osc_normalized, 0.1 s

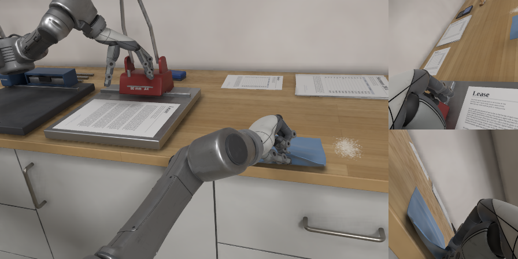R 868 -259 892, 69 -9 -71, 60 62 50, 0, tips 17 40 136, 19 54 135, 7 48 71, -11 45 63. L 675 169 990, 0 0 -100, -100 0 0, 104, tips 9 10 133, 25 -112 135, 6 -113 135, -11 -113 131. Camera 430 -715 1275, 39 80 -45, 88 -47 -6

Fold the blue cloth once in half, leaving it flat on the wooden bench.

[0.014, 0.021, 0.009, -0.087, 0.064, -0.001, 0.99, 0.000, 0.008, -0.001, 0.000, 0.000, 0.000, 0.000, -0.001, -0.009, 0.000, 0.000, 0.000, 0.000, 0.000, 0.000, 0.000, 0.000, 0.000, -1.00, 0.000, 0.000, 0.000, 0.000, 0.000, 0.000, 0.000, 0.000, 0.000, 0.000, 0.000, 0.000]
